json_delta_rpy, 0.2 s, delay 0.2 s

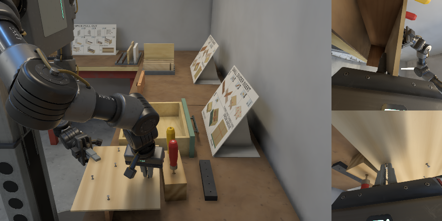R 462 -275 913, 4 37 -93, -99 15 1, 7. L 271 -172 887, 68 -73 0, 0 0 100, 5. Base. Camera 530 -995 1469, -1 91 -42, 100 2 0

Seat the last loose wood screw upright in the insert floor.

{"right": {"position": {"x": 0.4, "y": -0.7, "z": -1.4}, "rotation": {"roll": 4.8, "pitch": -0.2, "yaw": 1.2}}, "left": {"grip": 0.00}}
